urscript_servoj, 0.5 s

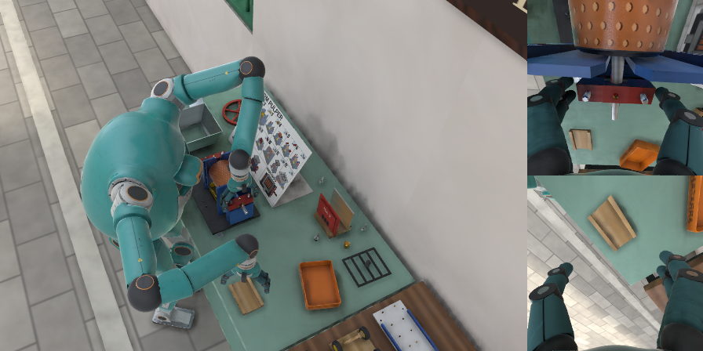R joints 79 91 -67 118 97 -81 46, 400 -335 172, 0 1 -100, 100 0 0, 123, tips 0 -70 145, 12 69 147, -12 69 147. L joints 129 35 -114 120 -76 48 132, 326 22 126, -1 0 -100, 82 57 0, 115, tips 0 67 145, 12 -66 147, -12 -66 147. Torso joints 467. Base. Camera 487 -1035 1581, -5 63 -77, 99 12 4
servoj([1.3835, 1.5840, -1.1709, 2.0606, 1.6880, -1.4195, 0.8100]) # right
rq_move(7) # right
set_thumb([0.000, -0.070, 0.145]) # right
set_index([0.012, 0.069, 0.147]) # right
set_middle([-0.012, 0.069, 0.147]) # right
servoj([2.2505, 0.6154, -1.9977, 2.1028, -1.3261, 0.8428, 2.3119]) # left
rq_move(22) # left
set_thumb([0.000, 0.067, 0.145]) # left
set_index([0.012, -0.066, 0.147]) # left
set_middle([-0.012, -0.066, 0.147]) # left
set_torso([0.467])
set_base([0.000, 0.000, 0.0000])

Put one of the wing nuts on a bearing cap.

rq_move(8) # right
set_thumb([0.000, -0.070, 0.146]) # right
set_index([0.012, 0.068, 0.147]) # right
set_middle([-0.012, 0.068, 0.147]) # right
servoj([2.2858, 0.6503, -1.9594, 2.1129, -1.2653, 0.8852, 2.2795]) # left
rq_move(19) # left
set_middle([-0.012, -0.065, 0.147]) # left
